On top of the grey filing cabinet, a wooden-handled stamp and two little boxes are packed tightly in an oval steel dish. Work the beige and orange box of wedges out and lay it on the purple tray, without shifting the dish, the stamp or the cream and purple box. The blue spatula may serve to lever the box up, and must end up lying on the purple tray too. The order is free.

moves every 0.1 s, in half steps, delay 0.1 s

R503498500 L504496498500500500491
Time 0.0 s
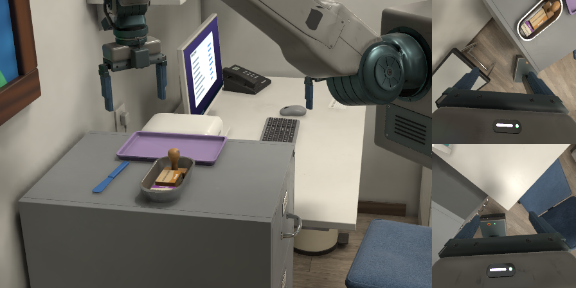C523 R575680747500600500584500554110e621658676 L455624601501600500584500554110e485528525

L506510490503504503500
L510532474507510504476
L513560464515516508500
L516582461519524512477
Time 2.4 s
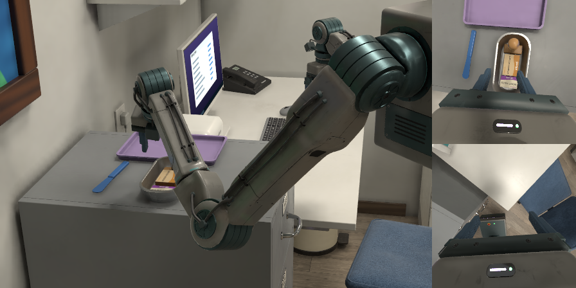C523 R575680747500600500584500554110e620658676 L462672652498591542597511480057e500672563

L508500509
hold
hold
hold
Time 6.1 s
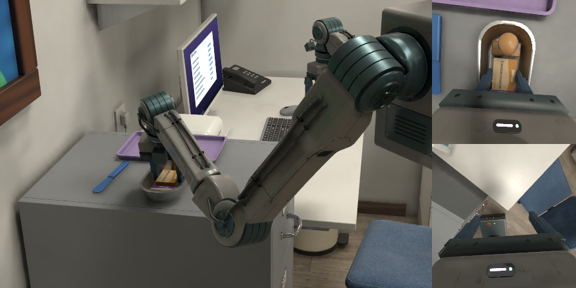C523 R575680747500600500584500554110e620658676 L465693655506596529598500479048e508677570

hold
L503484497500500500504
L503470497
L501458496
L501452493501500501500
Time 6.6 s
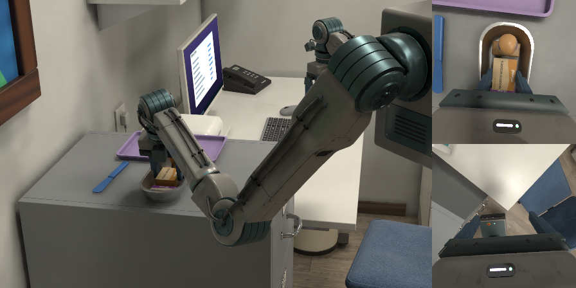C523 R575680747500600500584500554110e620658676 L465690655506596529598500479048e507676570

L499436489507500504500
L498418490513500509500
L499396504519500512500
L503388532521500513500
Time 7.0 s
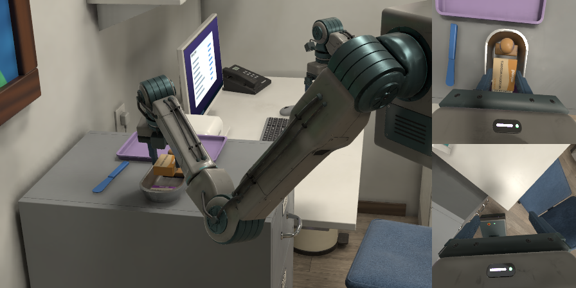C523 R575680747500600500584500554110e620658676 L465678654502594534598505479048e504674569

L513414573
L522450608503500503500
L529486633496500496500
L531504640491500495500
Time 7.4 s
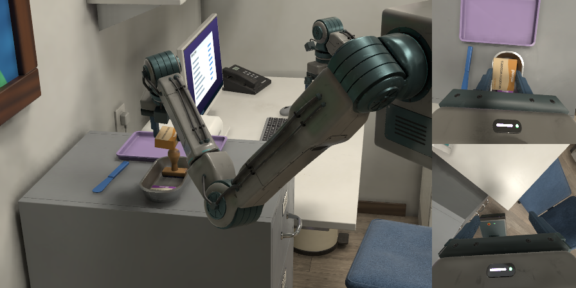C523 R575679747500600500584500554110e620658676 L467667668500592539597508479048e507669585

L531520637490500494500
L529532630490500494500
L527548623491500495500
L527562617491500495500
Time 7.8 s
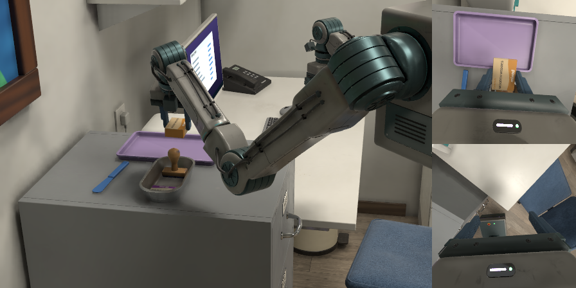C523 R575680747500600500584500554110e620658676 L471672691504594533598503479048e514660606

L525570610493500496500
L523570603494500498500
L518560582
L513544557
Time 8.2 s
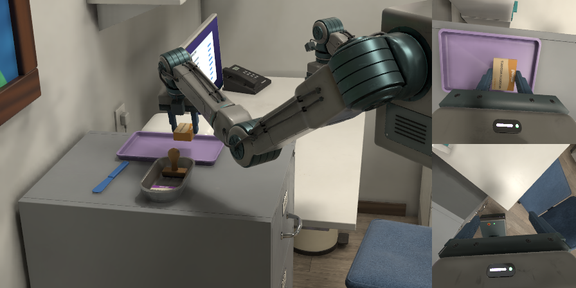C523 R575680747500600500584500554110e620658676 L475684710507596528598500478048e518650618

L506524529
hold
hold
L501498496
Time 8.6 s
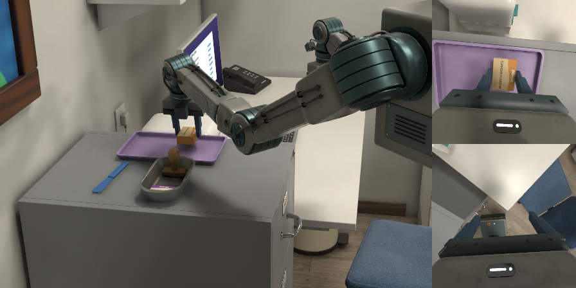C523 R575680747500600500584500554110e621658676 L476687714506596529598500479048e519647620

hold
L501498499
L501504499
L501516499
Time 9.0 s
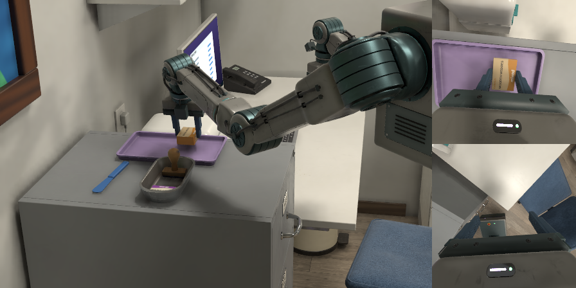C523 R575680747500600500584500554110e621658676 L476687714506596529598500479048e519647620

L501526496
L501528496
L501522496
hold
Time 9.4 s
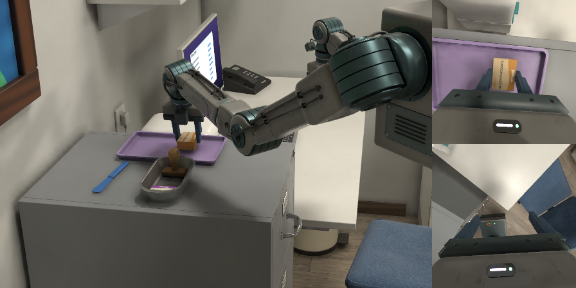C523 R575680747500600500584500554110e620658676 L476692714506596529598500479048e519648620

L501506499500500500514
hold
hold
hold
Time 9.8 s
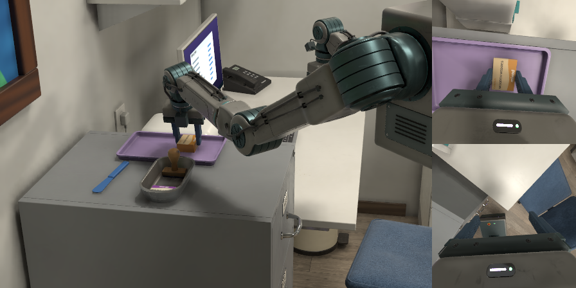C523 R575680747500600500584500554110e620658676 L476693714506596529598500479048e519647620

hold
hold
hold
hold
hold
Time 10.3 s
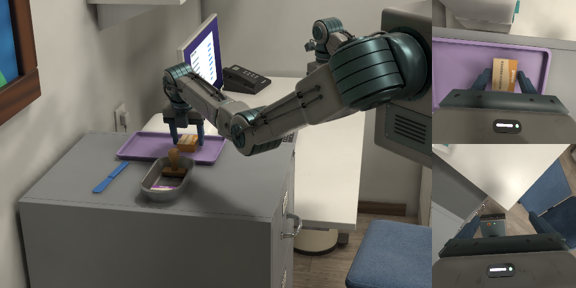C523 R575680747500600500584500554110e620658676 L476693714506596529598500479062e519648620

L501478496
L501458496500500500495
L501426496
L498404493499502501488
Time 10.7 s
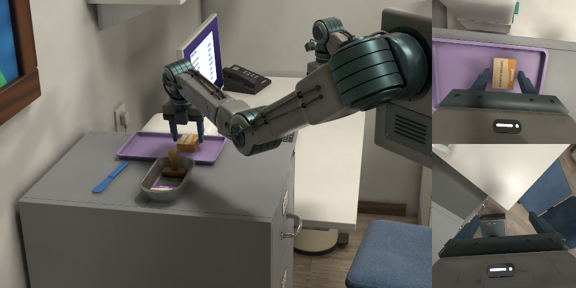C523 R575680747500600500584500554110e620658676 L476688714506596529598500479062e519647620

L477402477497504500500
L453416456496504502480
L426448432496504502500
L412472422496504502500
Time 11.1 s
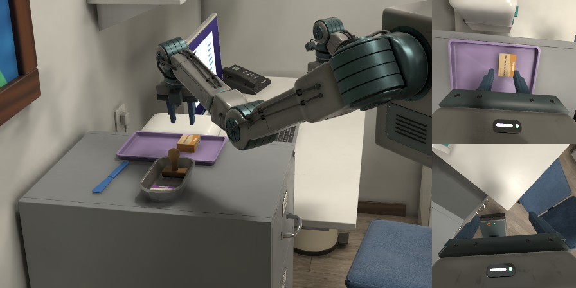C523 R575680747500600500584500554110e621658676 L470674708506596527597501477042e514644619

L403490414494506500500
L401496413
L401498413496506502500
L404498412496504502500
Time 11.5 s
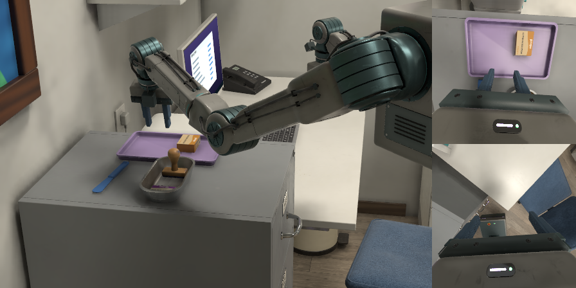C523 R575680747500600500584500554110e621658676 L453673694506597524597500474042e503644611

L405506414496504502500
L408516416496504502500
L419536426496504502500
L432552438496504502500
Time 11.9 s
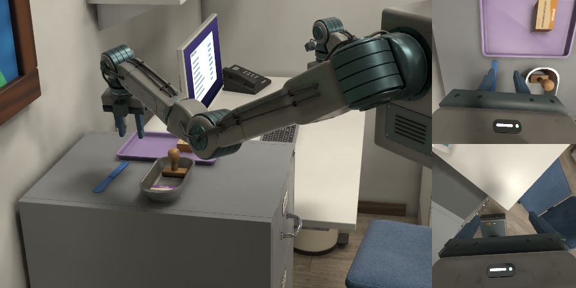C523 R575680747500600500584500554110e621658676 L437676681506597522596500471042e494642603

L453554456
L470546471497502500500
L486526485
hold
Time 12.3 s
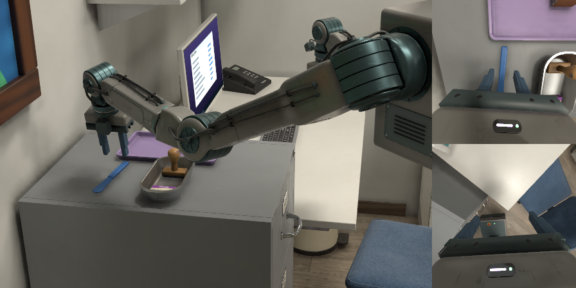C523 R575680747500600500584500554110e620658676 L430685675507598520595500470042e491642600

hold
hold
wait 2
L506496500
hold
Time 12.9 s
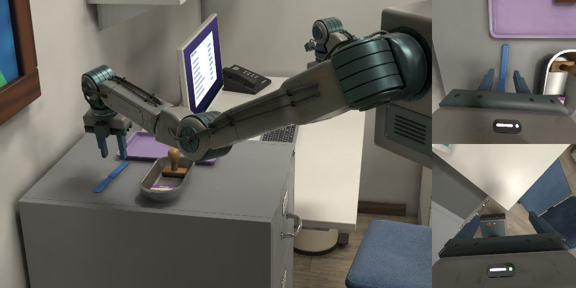C523 R575680747500600500584500554110e620658676 L430685675507598520595500470042e491642600

hold
hold
L504514498
L503534500500502500500
L504548501
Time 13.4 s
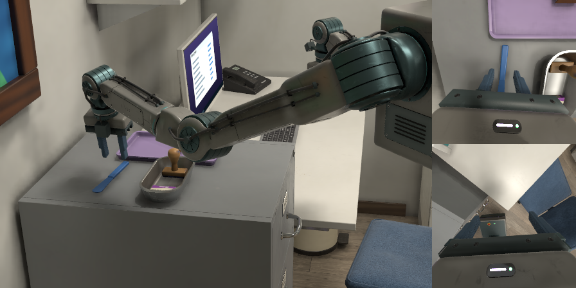C523 R575680747500600500584500554110e620658676 L430686675507598520595500470042e491642600

L503548503
L503540500
L503530500
L503516497
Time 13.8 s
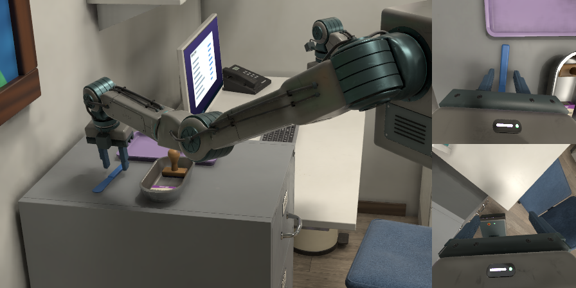C523 R575680747500600500584500554110e620658676 L430695675507598520595500469042e492642601

hold
hold
L504496498501500501467
hold
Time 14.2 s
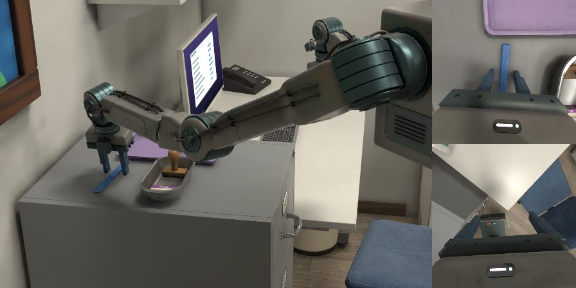C523 R575680747500600500584500554110e621658676 L430696675507598520595500469042e492643601

hold
hold
hold
hold
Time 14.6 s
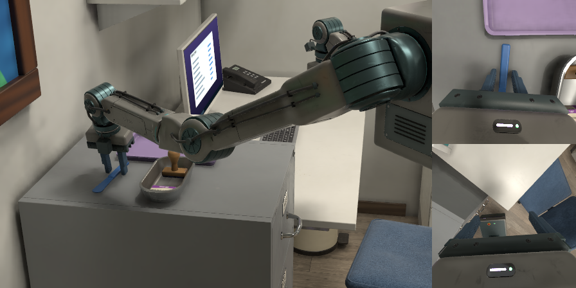C523 R575680747500600500584500554110e620658676 L430696675506598520595500469017e492643601

hold
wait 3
L503480497
L503462497
L501444499499492501500
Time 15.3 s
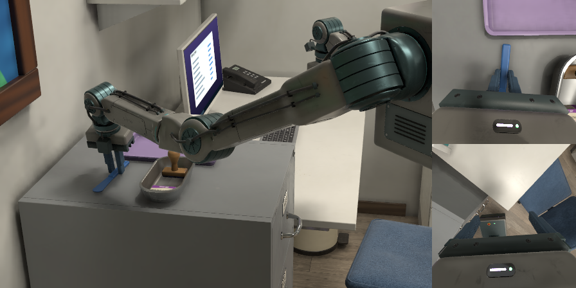C523 R575680747500600500584500554110e620658676 L430694675506598520595500469017e492643600

L503436497500482500500
L501432499500470500500
L501434499500460500500
L503436500500456500500
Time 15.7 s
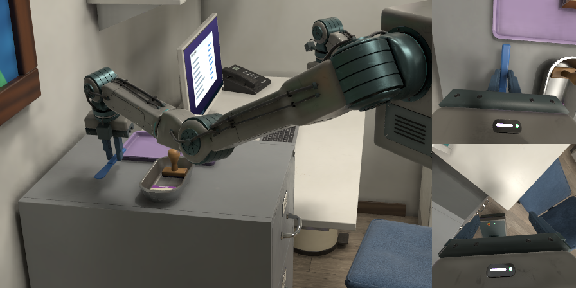C523 R575680747500600500584500554110e620658676 L430684675503598521599500483017e492643600

L506438502500454500500
L510440509500454500500
L519446517500454500500
L527456527500454500500
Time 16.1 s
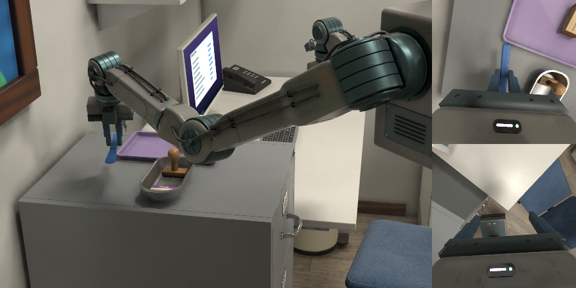C523 R575680747500600500584500554110e620658676 L431674677498598521600500510017e493643601

L536470532500454500500
L539482537500454500500
L542490540500454500500
L542494540500454500500
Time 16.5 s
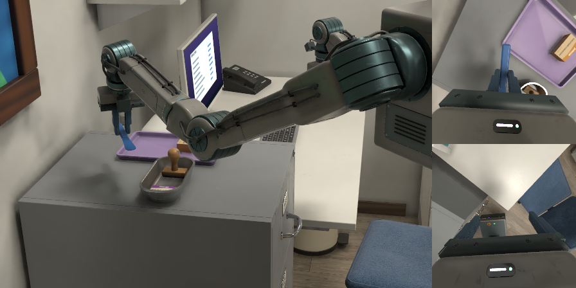C523 R575680747500600500584500554110e620658676 L436671683492598519593500536017e497644606

L544496541500454500500
L544496541500454500500
L542498540500454500500
L543502538501454501500
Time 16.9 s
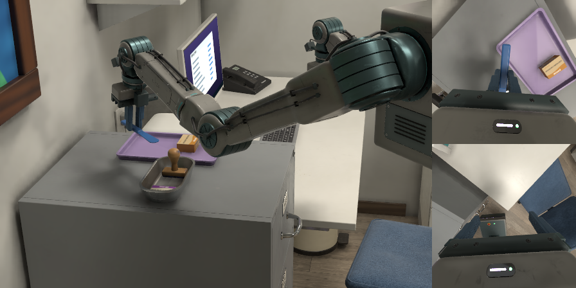C523 R575680747500600500584500554110e620658676 L443671690488598516580500560017e503643612

L542506537501454501500
L540514536501454501500
L539520534500454500500
L534530530500454500500
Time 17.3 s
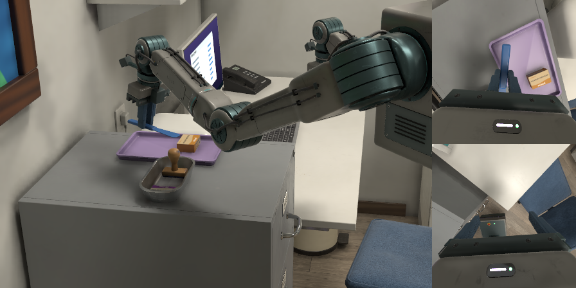C523 R575680747500600500584500554110e620658676 L450673697483598513561500579017e509643617

L531536528500454500500
L527544521500454500500
L522546517500456500500
L518544510501458501500
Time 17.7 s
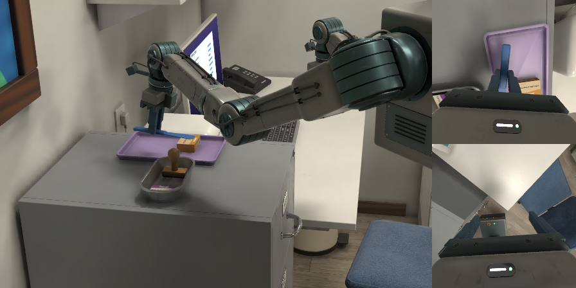C523 R575680747500600500584500554110e620658676 L454681701481598507538500593017e513641621

L515538508501464501500
L510526504501476501500
L506512500500488500500
hold
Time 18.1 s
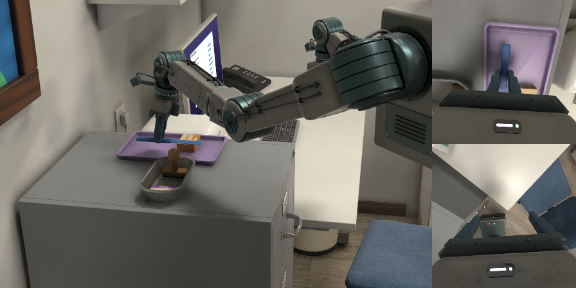C523 R575680747500600500584500554110e620658676 L456686703479598505522500597017e515640622

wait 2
L503496497
hold
L503502497
L503514497
L503526497
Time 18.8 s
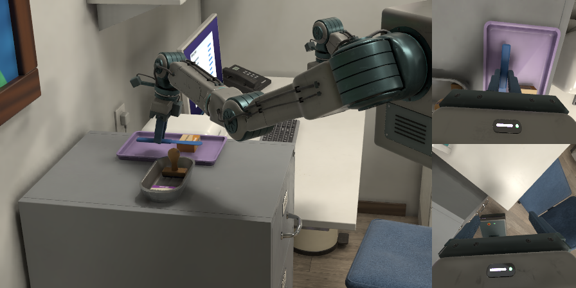C523 R575680747500600500584500554110e621658676 L456687703480598504522500598017e515640623

L501536496
L501536496
L501530496
L503520497
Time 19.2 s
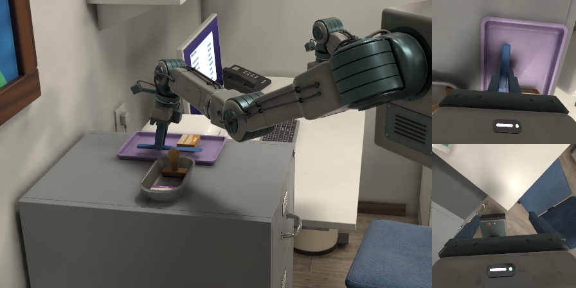C523 R575680747500600500584500554110e621658676 L456693703480598504522500598017e515640622

L503510497
L503502497500500500515
L503498497500500500511
hold
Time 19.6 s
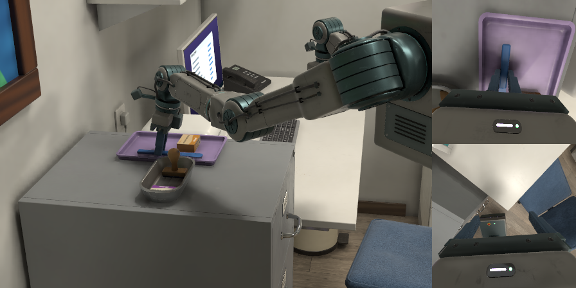C523 R575680747500600500584500554110e621658676 L456695703480598504522500598017e515640623

hold
hold
hold
hold
hold
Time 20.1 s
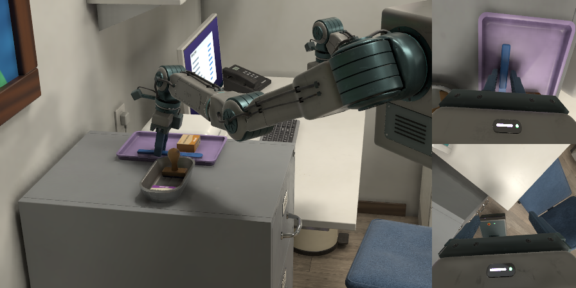C523 R575680747500600500584500554110e621658676 L456695703480598504522500598028e515640623

hold
L502496494
L501496493
hold
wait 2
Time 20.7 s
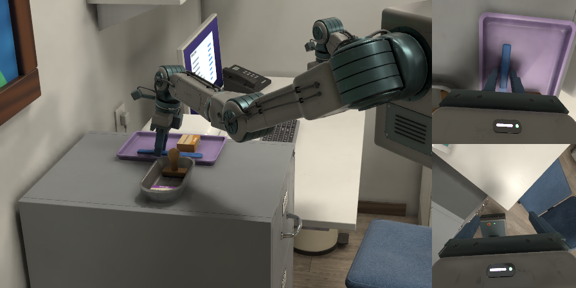C523 R575680747500600500584500554110e621658676 L456695703480598504522500598028e515640622

L503480497
L503460497
L503432497
L502410494
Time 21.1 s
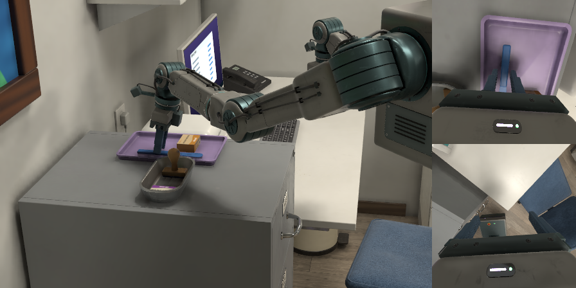C523 R575680747500600500584500554110e621658676 L456691703480598504522500598028e515640622

L502398494
L503398497
L503416497
L501438499
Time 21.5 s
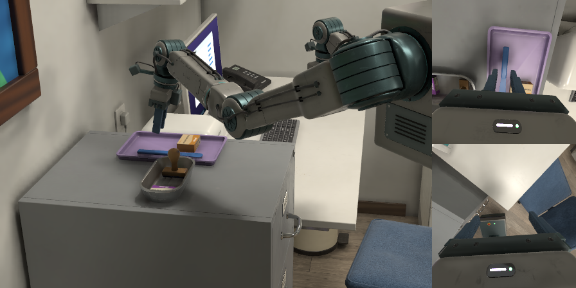C523 R575680747500600500584500554110e621658676 L456676702480598504522500598028e514639623

L501464499
hold
hold
L501496496
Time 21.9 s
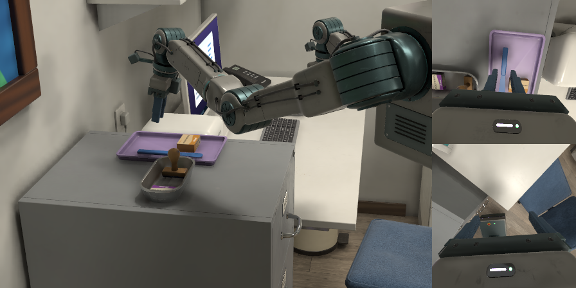C523 R575680747500600500584500554110e620658676 L456670702480598504522500598028e514636624

hold
hold
hold
hold
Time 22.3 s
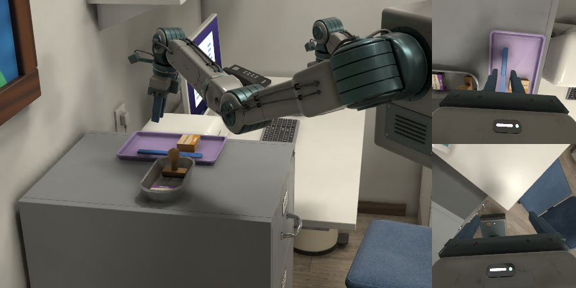C523 R575680747500600500584500554110e621658676 L456670702480598504522500598028e514636624

hold
hold
hold
hold
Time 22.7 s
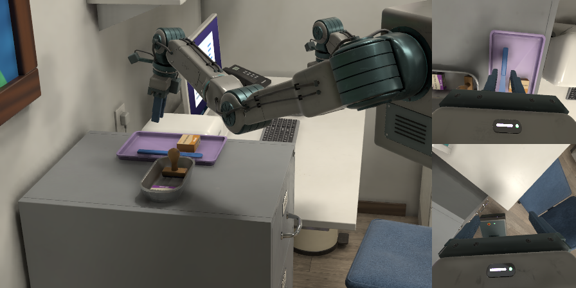C523 R575680747500600500584500554110e621658676 L456670702480598504522500598028e514636624

done
